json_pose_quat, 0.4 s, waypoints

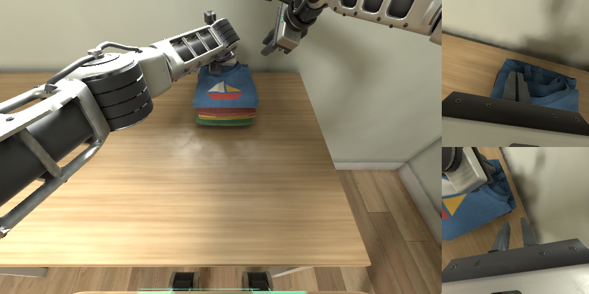R 681 -131 975, 50 32 -80, 86 -19 47, 23. L 708 31 896, 65 17 -74, 10 -99 -13, 2. Base. Head 0 54. Camera 113 0 1279, 58 0 -81, 0 -100 0
{"right": {"position": [0.681, -0.131, 0.975], "rotation": [0.050, 0.705, 0.635, 0.312], "gripper": 0.023}, "left": {"position": [0.708, 0.031, 0.896], "rotation": [0.081, -0.933, -0.026, -0.349], "gripper": 0.002}, "base": [0.000, 0.000, 0.000], "head": [-0.001, 0.950]}

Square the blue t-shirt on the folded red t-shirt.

{"right": {"position": [0.680, -0.131, 0.975]}, "left": {"position": [0.716, 0.033, 0.906], "rotation": [0.066, -0.931, -0.021, -0.359], "gripper": 0.005}, "head": [-0.003, 0.937]}
